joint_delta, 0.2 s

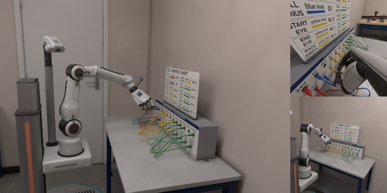R joints -20 1 105 -66 69 117, 664 59 153, 56 14 -82, 13 -99 -8, 0, tips 25 53 154, 27 78 157, 9 64 89, -15 61 79, -32 60 72. Torso joints 283. Base. Camera 16 -1390 573, 37 91 -20, 93 -37 4

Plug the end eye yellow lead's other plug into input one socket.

R491561455462559570500t503521489i503481489m500500500r500500500l501500500 B500500500
